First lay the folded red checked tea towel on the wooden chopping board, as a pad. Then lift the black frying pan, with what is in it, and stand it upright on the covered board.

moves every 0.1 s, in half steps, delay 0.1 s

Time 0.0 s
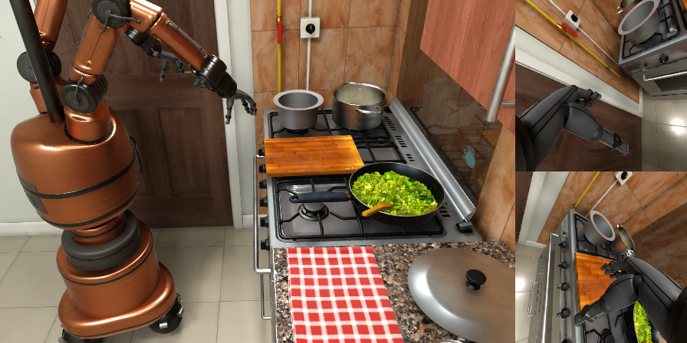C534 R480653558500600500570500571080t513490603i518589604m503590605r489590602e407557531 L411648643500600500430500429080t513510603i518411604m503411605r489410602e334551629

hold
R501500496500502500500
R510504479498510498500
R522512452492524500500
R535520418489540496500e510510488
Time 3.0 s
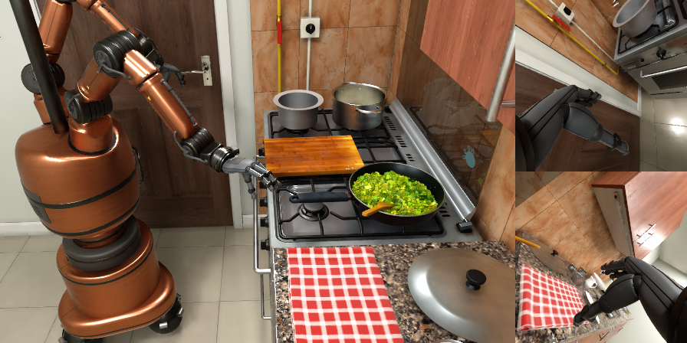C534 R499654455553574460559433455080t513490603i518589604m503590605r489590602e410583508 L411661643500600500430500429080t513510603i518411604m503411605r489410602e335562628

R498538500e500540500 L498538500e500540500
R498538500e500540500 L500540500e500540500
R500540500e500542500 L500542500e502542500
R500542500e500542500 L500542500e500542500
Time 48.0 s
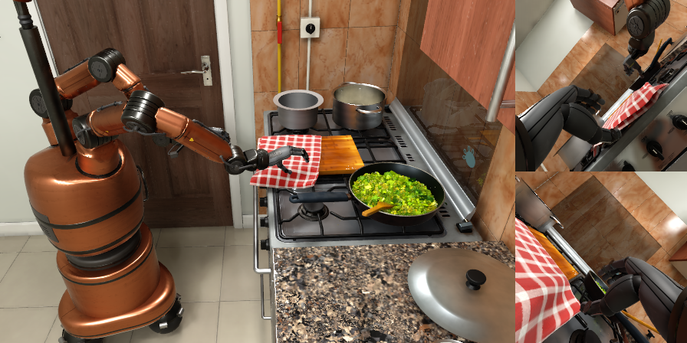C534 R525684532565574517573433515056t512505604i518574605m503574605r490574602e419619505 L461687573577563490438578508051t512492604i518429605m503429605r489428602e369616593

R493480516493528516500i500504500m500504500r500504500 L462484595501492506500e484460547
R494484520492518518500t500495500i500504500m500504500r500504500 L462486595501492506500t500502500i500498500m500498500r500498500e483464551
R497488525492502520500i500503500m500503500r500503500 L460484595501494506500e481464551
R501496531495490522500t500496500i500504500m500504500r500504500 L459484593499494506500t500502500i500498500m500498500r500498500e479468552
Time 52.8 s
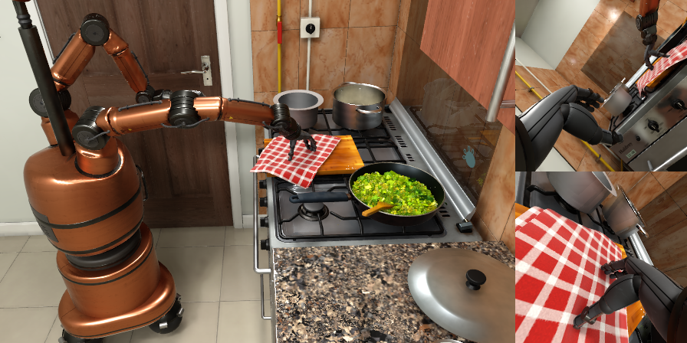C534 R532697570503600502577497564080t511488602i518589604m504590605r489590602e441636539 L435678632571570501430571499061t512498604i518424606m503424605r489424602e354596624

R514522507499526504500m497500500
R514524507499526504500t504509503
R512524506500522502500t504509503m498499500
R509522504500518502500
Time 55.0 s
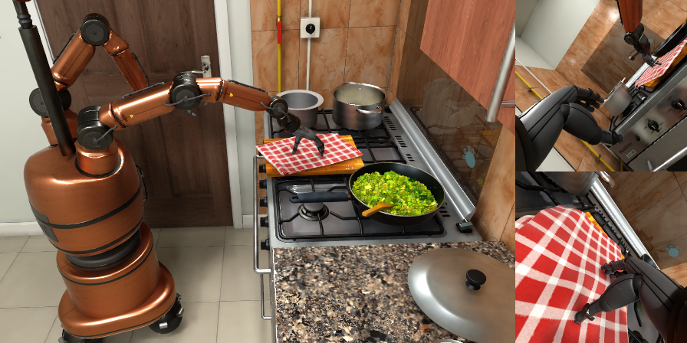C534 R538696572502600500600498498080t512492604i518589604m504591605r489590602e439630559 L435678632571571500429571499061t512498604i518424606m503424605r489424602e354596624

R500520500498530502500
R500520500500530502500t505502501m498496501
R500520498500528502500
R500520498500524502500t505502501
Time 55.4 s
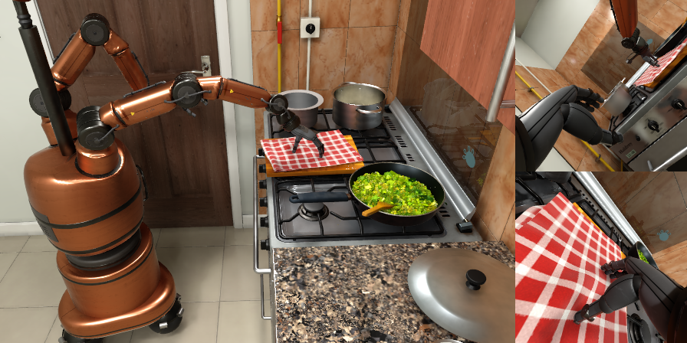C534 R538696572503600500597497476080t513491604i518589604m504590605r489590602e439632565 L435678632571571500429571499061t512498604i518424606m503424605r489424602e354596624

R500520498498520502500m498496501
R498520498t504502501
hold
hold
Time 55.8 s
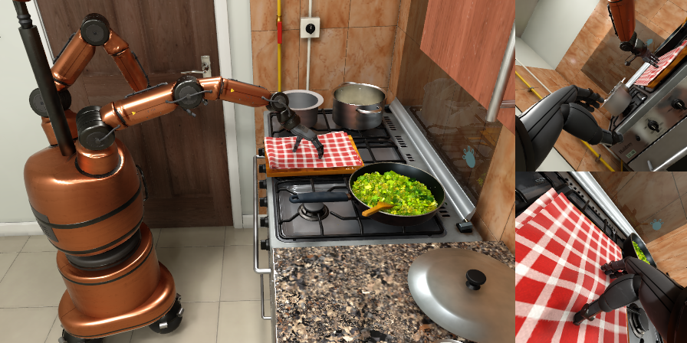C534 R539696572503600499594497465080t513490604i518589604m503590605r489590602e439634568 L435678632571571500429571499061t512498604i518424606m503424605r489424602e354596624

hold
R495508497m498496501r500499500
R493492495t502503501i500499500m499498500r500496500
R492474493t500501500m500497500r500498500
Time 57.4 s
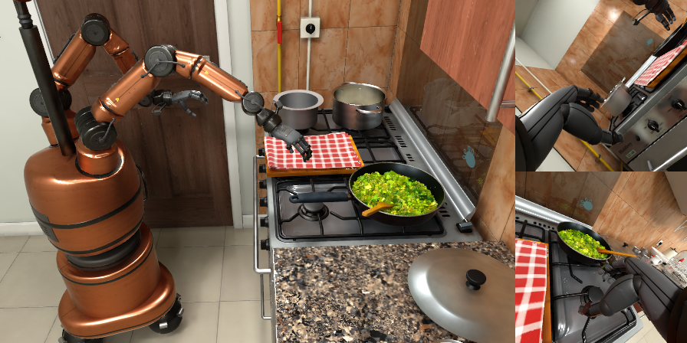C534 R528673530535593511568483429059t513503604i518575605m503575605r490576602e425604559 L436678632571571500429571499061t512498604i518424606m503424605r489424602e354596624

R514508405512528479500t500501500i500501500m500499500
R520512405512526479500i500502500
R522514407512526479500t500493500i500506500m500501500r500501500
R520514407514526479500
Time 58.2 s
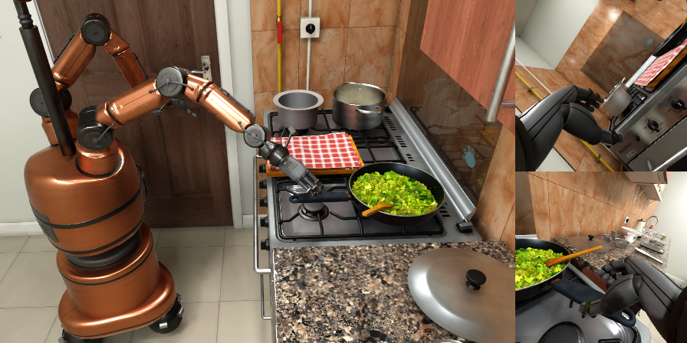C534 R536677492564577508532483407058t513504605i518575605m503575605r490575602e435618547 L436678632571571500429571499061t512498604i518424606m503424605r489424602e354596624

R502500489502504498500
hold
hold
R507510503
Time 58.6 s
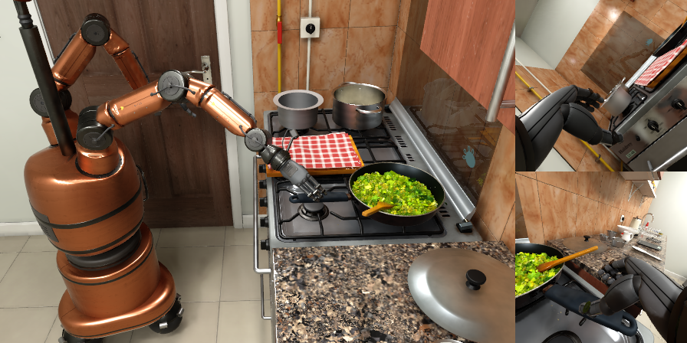C534 R537677490566575507529483406058t513504605i518575605m503575605r490575602e436621546 L436678632571571500429571499061t512498604i518424606m503424605r489424602e354596624

R513522505
R520534508
R523538509
R520540508
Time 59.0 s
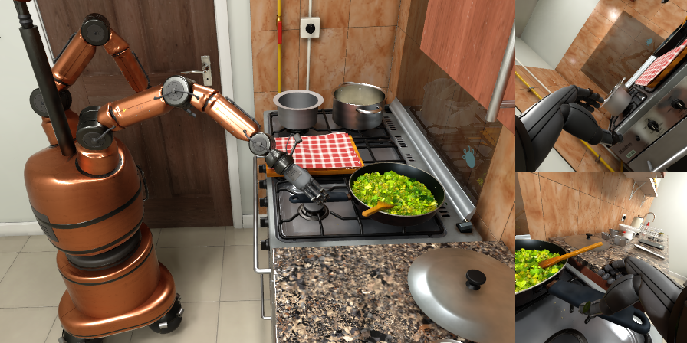C534 R540683491566575507529483406058t513504605i518575605m503575605r490575602e438625546 L436678632571571500429571499061t512498604i518424606m503424605r489424602e354596624

R518538506r500499500
R513534503t500506500i500497500m500498500
R506530501t500499500i499500500m500499500
R504524501t500507500i500495500m500497500
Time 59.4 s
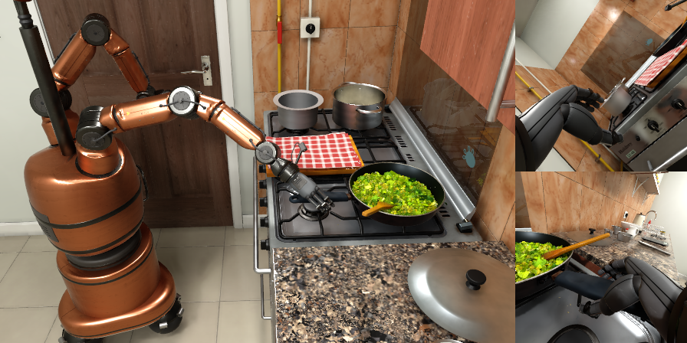C534 R543691492565575507529483406056t513506605i518574605m503574605r490575602e441634546 L436678632571571500429571499061t512498604i518424606m503424605r489424602e354596624

R504518501t500499500i500501500m500501500
R502512502m500501500
R500508502i500502500m500501500
hold
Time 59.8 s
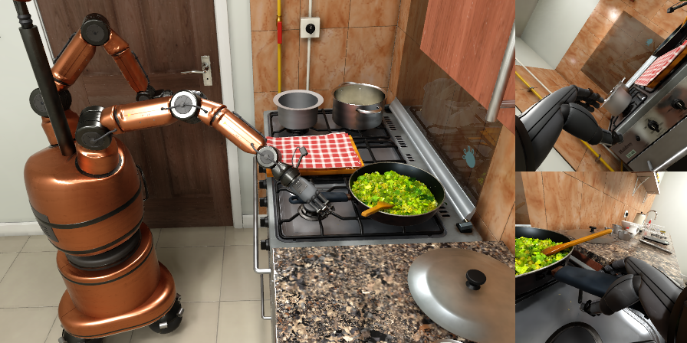C534 R544694492565575507529483406055t513506605i518574605m503574605r490575602e442638546 L436678632571571500429571499061t512498604i518424606m503424605r489424602e354596624

Rt500503500i500496500m500495500r500495500
hold
Ri500496500m500495500r500495500
Rt500503500i500495500m500495500r500495500
Rt500503500i500495500m500495500r500495500
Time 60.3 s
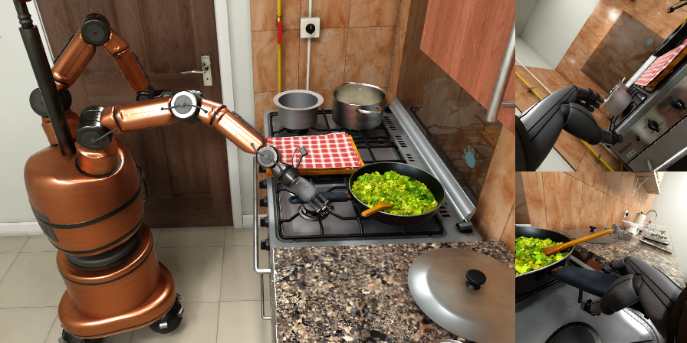C534 R544694492565575507529483406049t513508605i518570605m503569605r490570602e442638546 L436678632571571500429571499061t512498604i518424606m503424605r489424602e354596624

Rt500503500i500495500m500495500r500495500
Rt500504500i500495500m500495500r500495500
Rt500504500i500495500m500495500r500495500
Rt500504500i500495500m500495500r500495500
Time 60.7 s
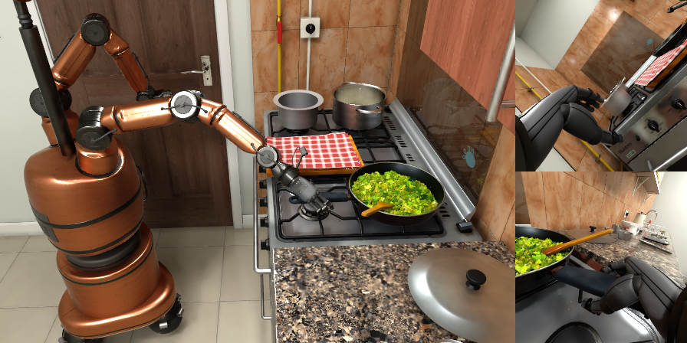C534 R544693492565575507529483406040t513511605i517565605m503564605r490564602e442638546 L436678632571571500429571499061t512498604i518424606m503424605r489424602e354596624

Rt500505500i500494500m500495500r500495500
Rt500505500i500494500m500495500r500495500
Rt500505500i500494500m500495500r500495500
Rt500505500i500494500m500495500r500494500
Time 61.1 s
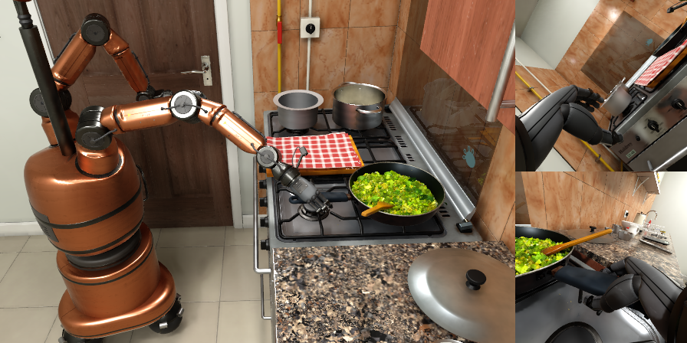C534 R544693492565575507529483406029t513516605i517558606m504558605r490558602e442638546 L436678632571571500429571499061t512498604i518424606m503424605r489424602e354596624

Rt500500499i500494500m500494500r500494500
Ri500494500m500494500r500494500
Rt500499500i500494500m500494500r500494500
Ri500499500m500494500r500494500
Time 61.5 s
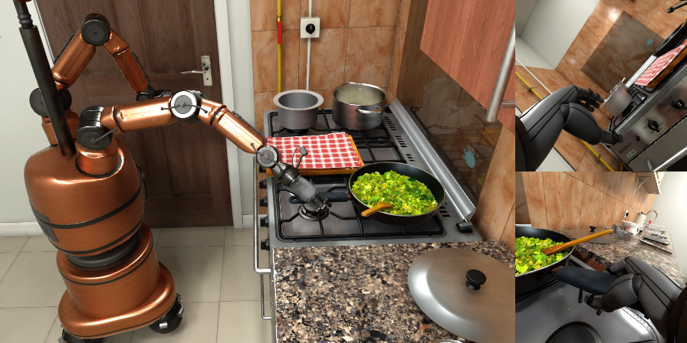C534 R544694492565575507529483406021t513518604i517551606m504551606r490551602e442638546 L436678632571571500429571499061t512498604i518424606m503424605r489424602e354596624

Rm500494499r500494500
Rt500501500m500494500r500494500
Rt500510498i500492498m500499499
Rt502523494i499485495m500497498
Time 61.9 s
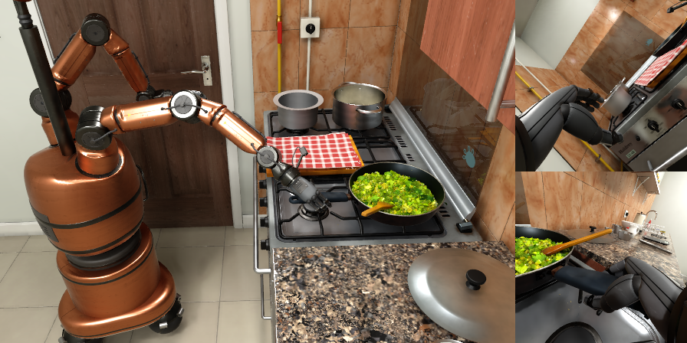C534 R544693492565575507529483406018t513516605i517551606m504544605r490544603e442638546 L436678632571571500429571499061t512498604i518424606m503424605r489424602e354596624

Rt503534487i499479491m500494495
Rt504533487i499478490
Rt504528489i499479490
Rt504525490
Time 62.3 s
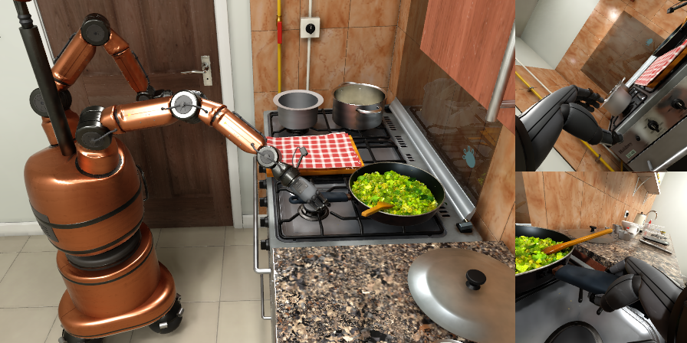C534 R544694492565576506530483406005t512526602i517548605m503540602r490542603e442638546 L436678632571571500429571499061t512498604i518424606m503424605r489424602e354596624

Ri499479490
Rt503525490
hold
hold
hold
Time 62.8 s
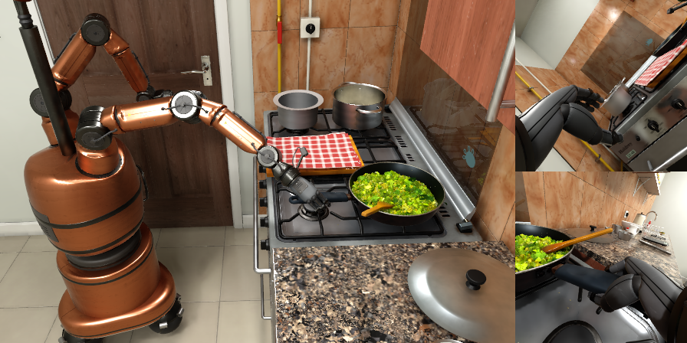C534 R544694492564577506530482406004t513526602i518547605m504537601r490542603e442638547 L436678632571571500429571499061t512498604i518424606m503424605r489424602e354596624

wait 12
R500498500500500492500
R500494500495500487500
R498490500492498483500
R496486499492498481500
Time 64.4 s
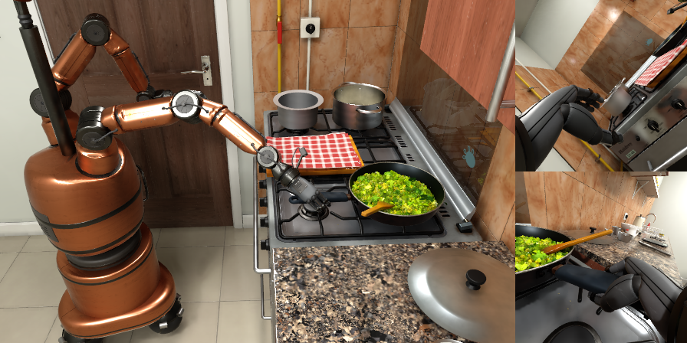C534 R544694492566575504529479407003t513526602i518547605m504537601r490542603e442639549 L436678632571571501429571499061t512498604i518424606m503424605r489424602e354596624

R495482497491498479500
R496478499491496477500
R496474499490496475500
R494470501490496474500e503534540
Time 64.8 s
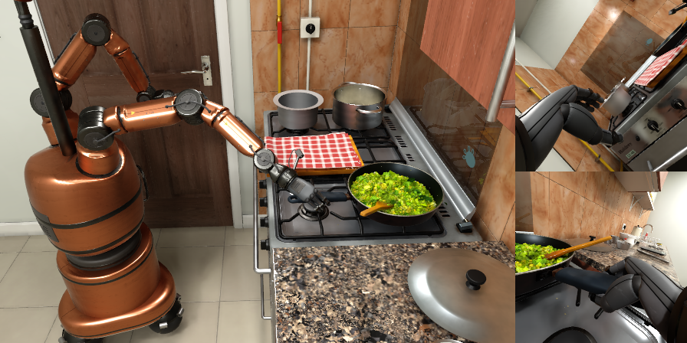C534 R543693492570571499530469410004t512526602i517547605m504537601r490542603e443641555 L436678632571571501429571499061t512498604i518424606m503424605r489424602e354596624

R494462501492496475500t506525490i499480490
R490458500498498480500
R487450499
R483440498505498478500t511529490i499477488
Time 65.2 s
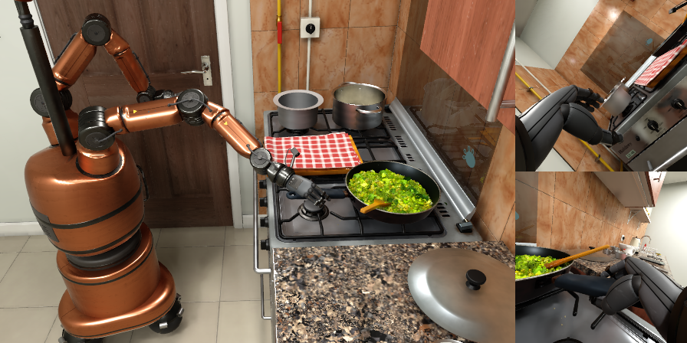C534 R543688492575566495530460413008t508523602i517549606m504537601r490542603e443643560 L436678632571571501429571499061t512498604i518424606m503424605r489424602e354596624

R483440498507498476500
R485442499509500475500t514532489i499476488
R487452499508500480500
R489464498t515532489
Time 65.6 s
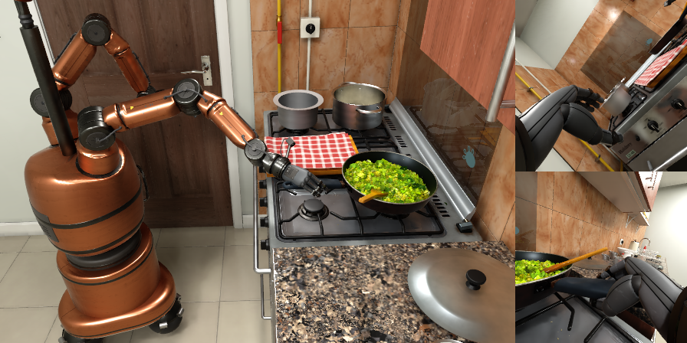C534 R540677491578563496528459413010t506521602i516549606m503537601r490542603e441635561 L436678632571571501429571499061t512498604i518424606m503424605r489424602e354596624

R494478499
R496486499506500482500
hold
R496490501506500482500t516532489
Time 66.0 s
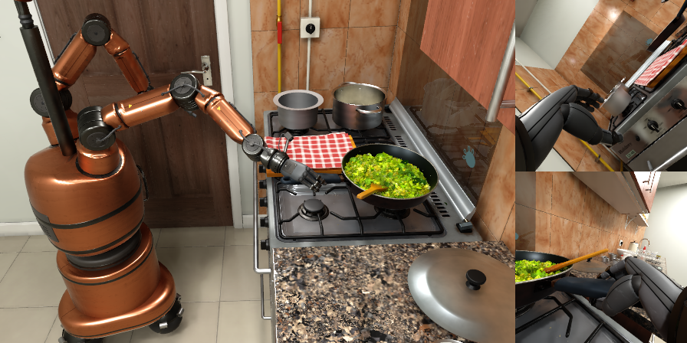C534 R539673491578562496528459413009t507521602i516549606m503537601r490542603e440631561 L436678632571571500429571499061t512498604i518424606m503424605r489424602e354596624

R496490501506500482500
R498490500506500480500
hold
hold
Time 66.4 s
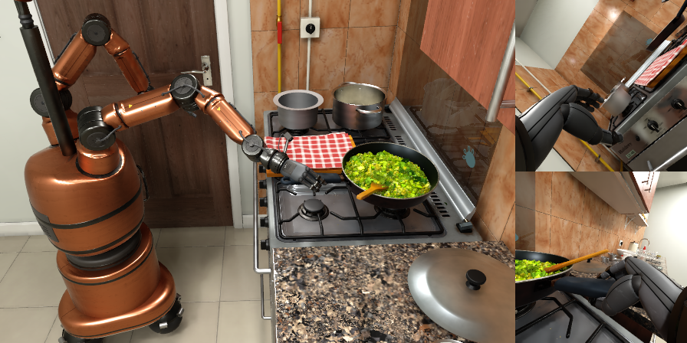C534 R539673491579561496528459413009t508521602i516549606m503538601r490542603e440632561 L436678632571571500429571499061t512498604i518424606m503424605r489424602e354596624

hold
Rt516532488
R494488501
R494486501
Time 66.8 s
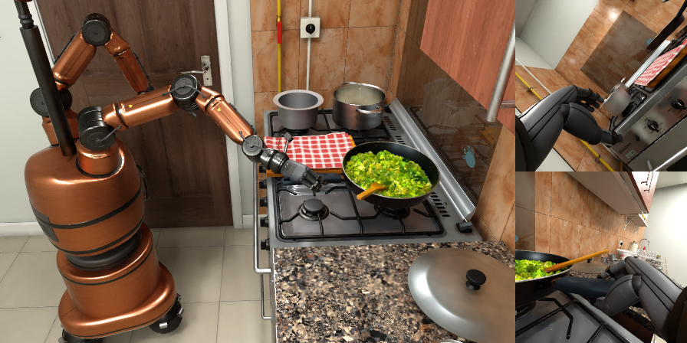C534 R539673491579561496528459413009t508521602i516549606m503538601r490542603e440632561 L436678632571571501429571499061t512498604i518424606m503424605r489424602e354596624

hold
R496488501
hold
hold
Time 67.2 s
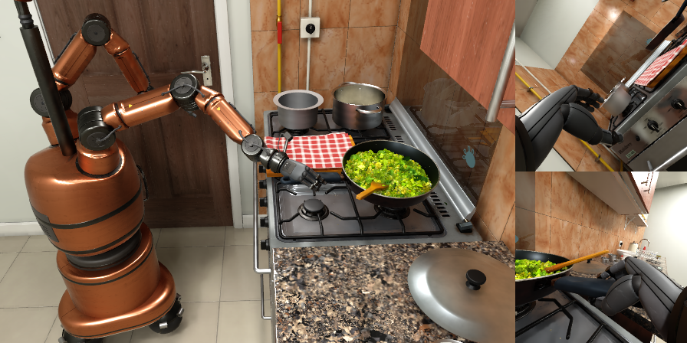C534 R539673491579561496528459413009t509521602i516549606m503538601r490542603e440631561 L436678632571571501429571499061t512498604i518424606m503424605r489424602e354596624

Rt516532488m501499499
hold
hold
Rm500496497
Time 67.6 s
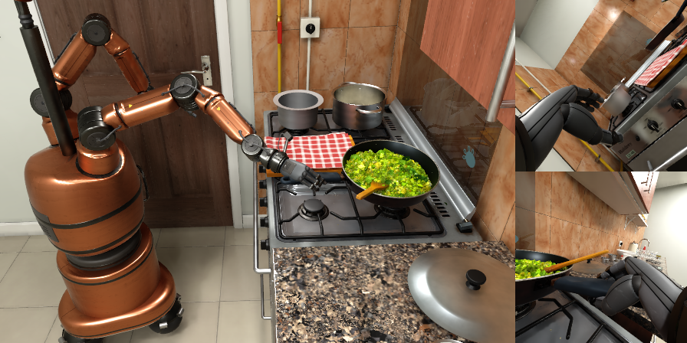C534 R539673491579561496528459413010t510521602i516549606m504538601r490542603e440631561 L436678632571571501429571499061t512498604i518424606m503424605r489424602e354596624

hold
hold
hold
hold
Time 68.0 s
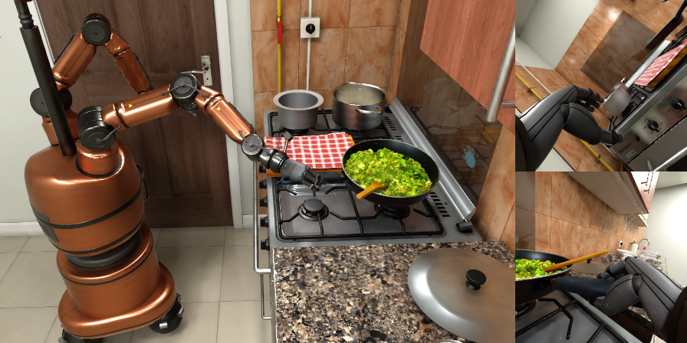C534 R539673491579561496528459413009t510521602i516549606m504537600r490542603e440631561 L436678632571571501429571499061t512498604i518424606m503424605r489424602e354596624

hold
hold
hold
hold
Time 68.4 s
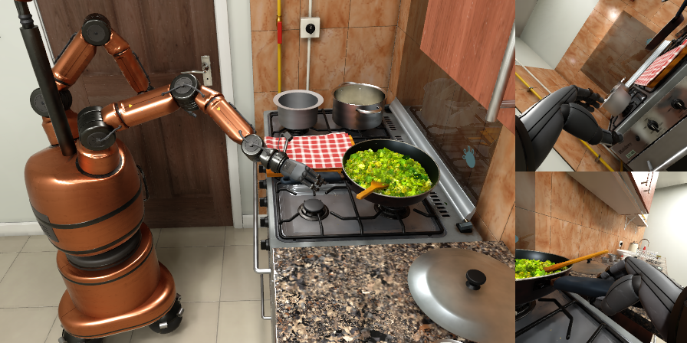C534 R539673491579561496528459413009t510521602i516549606m504537600r490542603e440631561 L436678632571571501429571499061t512498604i518424606m503424605r489424602e354596624

hold
Ri500476487m500495496
hold
hold
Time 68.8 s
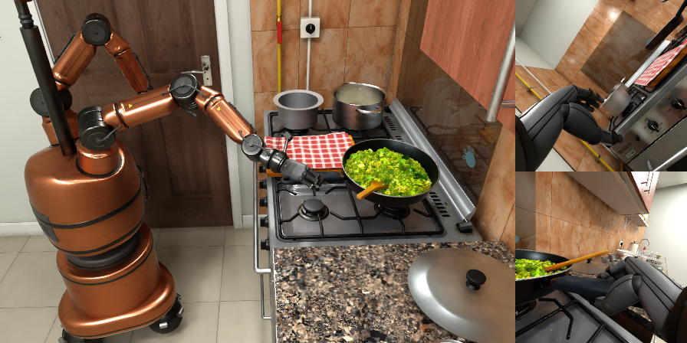C534 R539673491579561497528459413009t510521602i516549606m504537600r490542603e440631561 L436678632571571500429571499061t512498604i518424606m503424605r489424602e354596624

Rm500498499
hold
Rm500499500
Rm500501500
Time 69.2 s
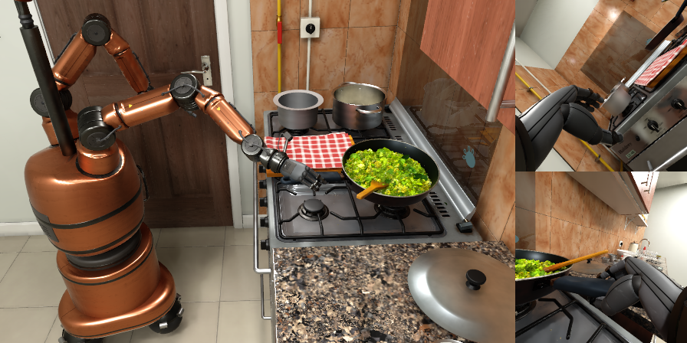C534 R539673491579561497528459413009t510521602i517549606m504536599r490542603e440631561 L436678632571571500429571499061t512498604i518424606m503424605r489424602e354596624

hold
hold
R496490501507502484500m500499499
hold
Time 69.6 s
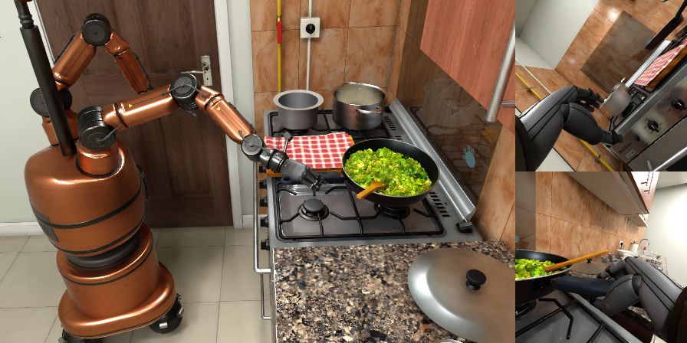C534 R539673491579561497528459413009t510521602i517549606m504537600r490542603e440631561 L436678632571571501429571499061t512498604i518424606m503424605r489424602e354596624

hold
hold
Rm500500501
hold
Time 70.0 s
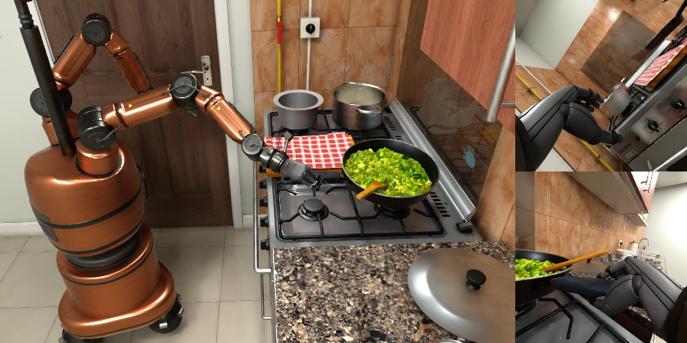C534 R539673491579561496527459413009t510521602i517549606m503537599r490542603e440631561 L436678632571571500429571499061t512498604i518424606m503424605r489424602e354596624

hold
hold
hold
hold
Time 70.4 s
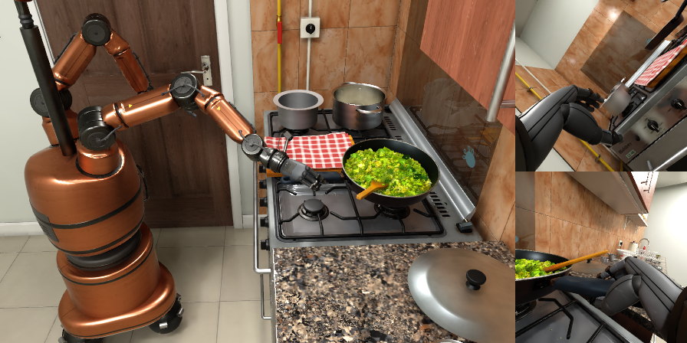C534 R539673491579561496527459413009t510521602i517549606m503537601r490542603e440631561 L436678632571571500429571499061t512498604i518424606m503424605r489424602e354596624

Rm501499499
hold
hold
Rm500496496
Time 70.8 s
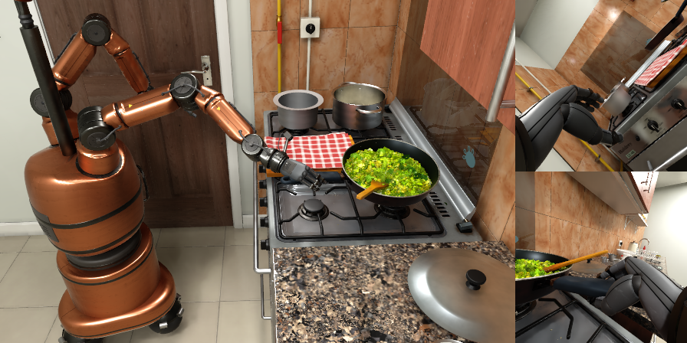C534 R539673491579561497527459413009t511521602i517549606m504537601r490542603e440631561 L436678632571571500429571499061t512498604i518424606m503424605r489424602e354596624

hold
hold
hold
hold
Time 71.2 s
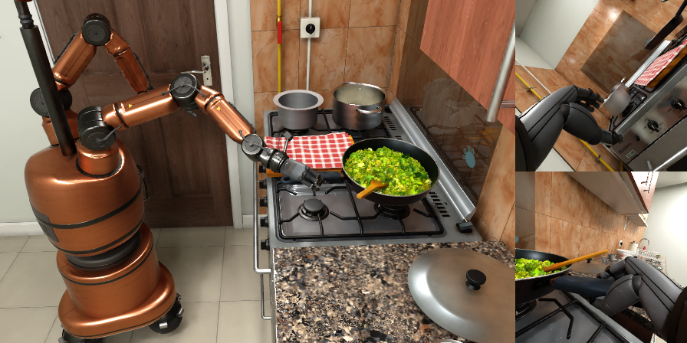C534 R539673491579561497527459413009t511521602i517548606m504537599r490542603e440631561 L436678632571571500429571499061t512498604i518424606m503424605r489424602e354596624

hold
hold
R486484511506498482500
R473478526506492482500
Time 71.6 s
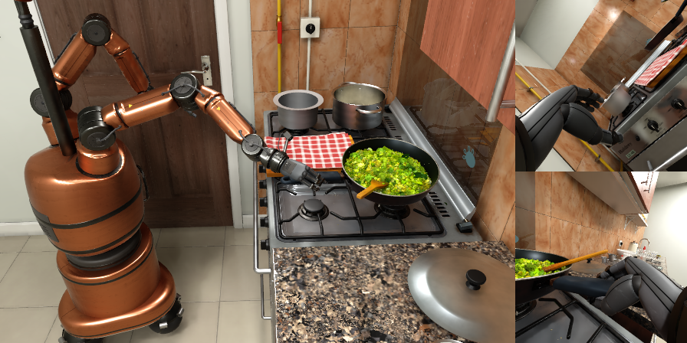C534 R539673491579561497528459413009t511521602i517548606m504537599r490542603e440631561 L436678632571571500429571499061t512498604i518424606m503424605r489424602e354596624

R463472543505486485500
R457470555505482485500
R453474558507482484500e469446525
R451478558507482484500e469454527
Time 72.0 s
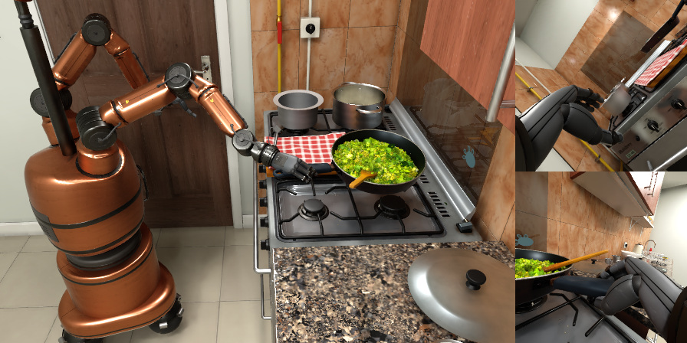C534 R532670499579561503535459416009t511521602i517548606m504537599r490542603e435622566 L436678632571571501429571499061t512498604i518424606m503424605r489424602e354596624

R448484561507484484500e470462531
R448488563507484484500e469468536
R449492565507486484500e471472533
R448494563507486484500e471474533
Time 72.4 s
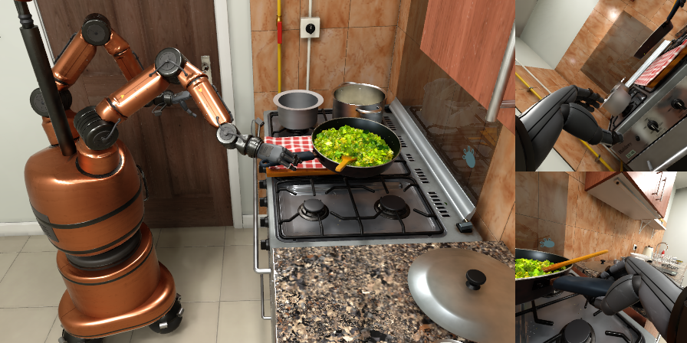C534 R522668512578561512545459421009t511521602i517548606m504537599r490542603e428612572 L436678632571571500429571499061t512498604i518424606m503424605r489424602e354596624

R448494563509486484500e470476531
R448494563509486484500e470476529
R452496560509486486500e474482530
R457500555509488486500i499475486m500497498e479488527
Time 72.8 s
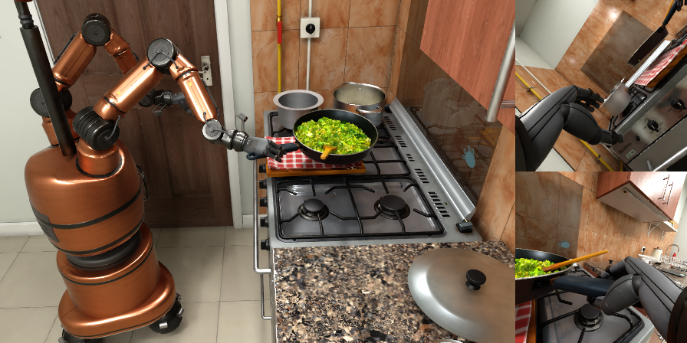C534 R511668526577560520552458426009t511521602i517548606m504537599r490542603e421607579 L436679632571571500429571499061t512498604i518424606m503424605r489424602e354596624

R465512545509492486500e489498523
R471522535509494486500e499512525
R479530523e510524525
R484534518e513528522
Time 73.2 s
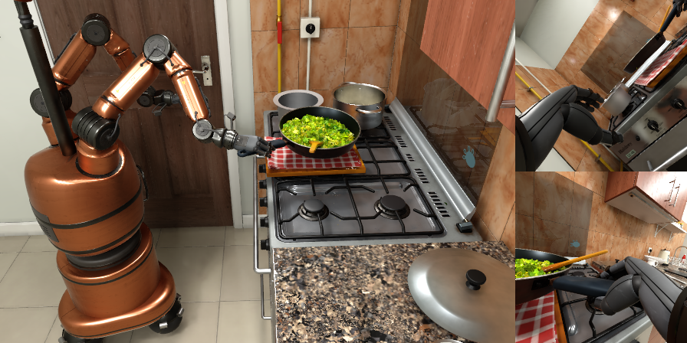C534 R505671535576560524556457429009t511521602i517548606m504537599r490542603e418606584 L436678632571571500429571499061t512498604i518424606m503424605r489424602e354596624

R487530513e516526517
R488526511513500487500e516522515
R493518506516500488500e514516509
R495514503e511512504
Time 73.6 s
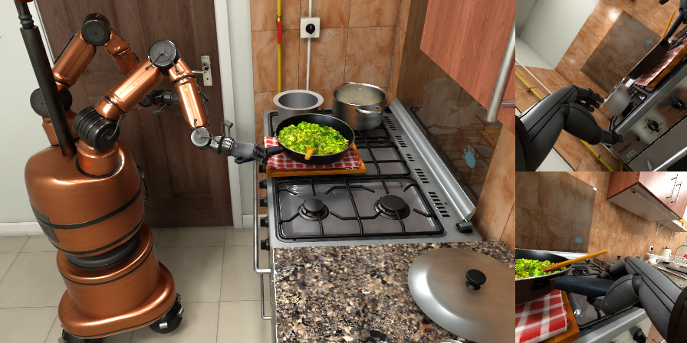C534 R501681539575561525557458430009t511521602i517548606m504537599r490542603e420612589 L436678632571571500429571499061t512498604i518424606m503424605r489424602e354596624

R498510500515502493500e508506500
R498508500515502495500
R498506500513502495500
R498506498512502497500
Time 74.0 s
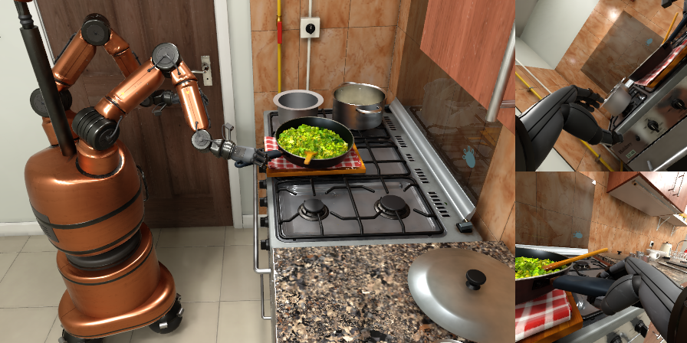C534 R501684540574562526558461428008t511521602i517548606m504536599r490542603e421615589 L436678632571571500429571499061t512498604i518424606m503424605r489424602e354596624

R498502500
Rt513530489i499475486m500500501
R498498500
hold
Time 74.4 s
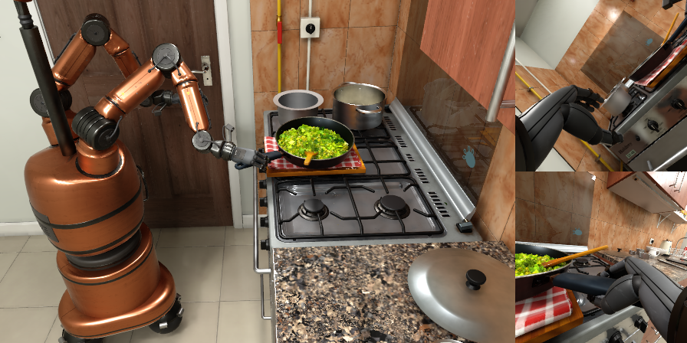C534 R501686540573563526558463427005t512523602i517548605m504535598r490542603e422615589 L436678632571571500429571499061t512498604i518424606m503424605r489424602e354596624

hold
hold
hold
hold
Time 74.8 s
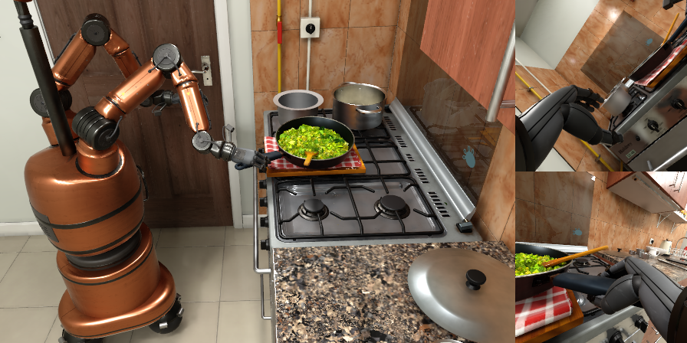C534 R501686540573563526558463427006t512523602i517548605m504535599r490542603e422615589 L436678632571571500429571499061t512498604i518424606m503424605r489424602e354596624

hold
hold
hold
hold
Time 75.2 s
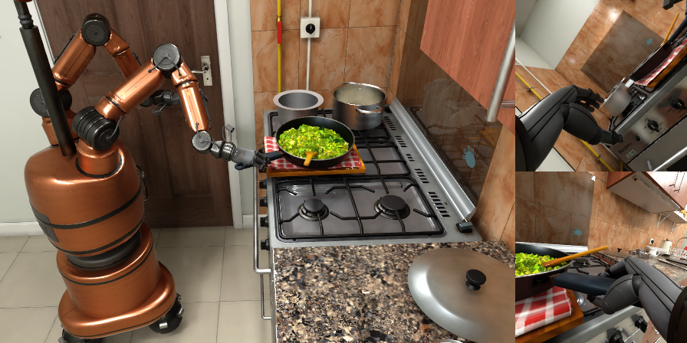C534 R501686540573563526558463427006t512523602i517548605m504535599r490542603e422615589 L436678632571571500429571499061t512498604i518424606m503424605r489424602e354596624

hold
hold
hold
hold
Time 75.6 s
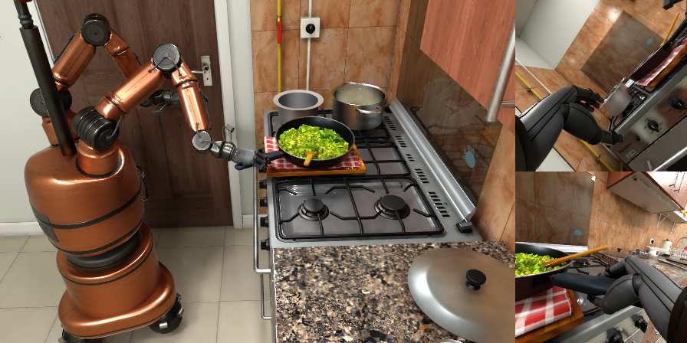C534 R501686540573563526558463427006t512523602i517548605m504535599r490542603e422615589 L436678632571571500429571499061t512498604i518424606m503424605r489424602e354596624

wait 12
Rm500499499
hold
Rt511529490
hold
hold
hold
hold
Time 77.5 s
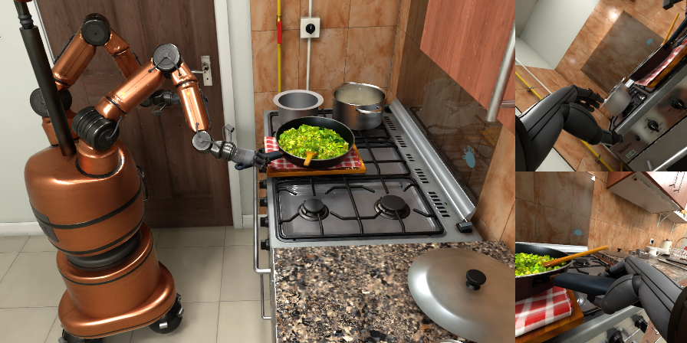C534 R501686540573563526558463427006t512523602i517548605m504535599r490542603e422615589 L436678632571571500429571499061t512498604i518424606m503424605r489424602e354596624

hold
hold
hold
hold
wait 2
